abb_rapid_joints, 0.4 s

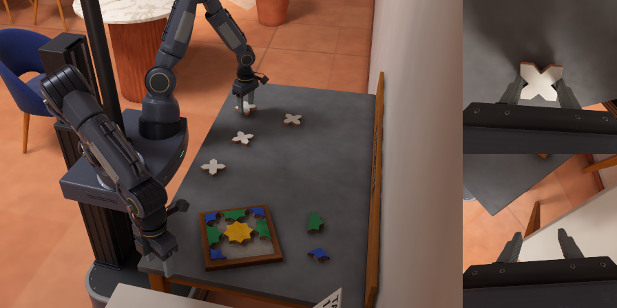R joints 45 15 8 97 -21 58 -91, 359 -489 130, 0 1 -100, 90 -44 0, 60. L joints 17 18 -23 120 -16 32 -47, 311 410 38, 0 0 -100, -37 -93 0, 55. Torso joints 482. Base. Camera 783 -1139 1044, -26 75 -61, 95 31 -3
T_ROB_R: MoveAbsJ [44.5,14.9,8.3,96.9,-21.2,58.0,-91.1], vmax, fine, tool0;
T_ROB_R: g_MoveTo 59.9;
T_ROB_L: MoveAbsJ [17.0,17.8,-23.0,119.9,-16.3,32.1,-46.7], vmax, fine, tool0;
T_ROB_L: g_MoveTo 54.7;
Set_torso [482.3];
Set_base [0.0,0.0,0.0];

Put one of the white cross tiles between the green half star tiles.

T_ROB_L: MoveAbsJ [13.6,15.5,-23.2,120.9,-18.0,34.3,-43.0], vmax, fine, tool0;
T_ROB_L: g_MoveTo 43.8;
